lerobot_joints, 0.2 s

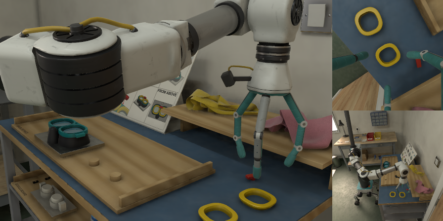R joints 90 60 -69 73 82 -103 -15, 634 -558 92, 0 0 -100, 90 43 0, 92, tips 0 -52 200, 45 26 200, -45 26 200. Torso joints 260. Base. Camera 89 -921 380, 60 75 -28, 78 -63 1
{"j1.pos": 89.6, "j2.pos": 60.5, "j3.pos": -69.0, "j4.pos": 73.2, "j5.pos": 81.8, "j6.pos": -103.0, "j7.pos": -14.7, "grip.pos": 52, "thumb_x.pos": 0.0, "thumb_y.pos": -52.0, "thumb_z.pos": 199.6, "index_x.pos": 45.2, "index_y.pos": 25.9, "index_z.pos": 199.6, "middle_x.pos": -45.3, "middle_y.pos": 26.1, "middle_z.pos": 199.5, "t1.pos": 260.0, "forward.pos": 0.0, "left.pos": 0.0, "turn_left.pos": 0.0}

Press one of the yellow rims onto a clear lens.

{"j1.pos": 86.9, "j2.pos": 60.9, "j3.pos": -69.2, "j4.pos": 73.6, "j5.pos": 81.5, "j6.pos": -100.2, "j7.pos": -14.7, "grip.pos": 53, "thumb_x.pos": 0.0, "thumb_y.pos": -52.1, "thumb_z.pos": 199.6, "index_x.pos": 45.4, "index_y.pos": 26.5, "index_z.pos": 199.6, "middle_x.pos": -45.7, "middle_y.pos": 26.2, "middle_z.pos": 199.6, "t1.pos": 260.0, "forward.pos": 0.0, "left.pos": 0.1, "turn_left.pos": 0.0}
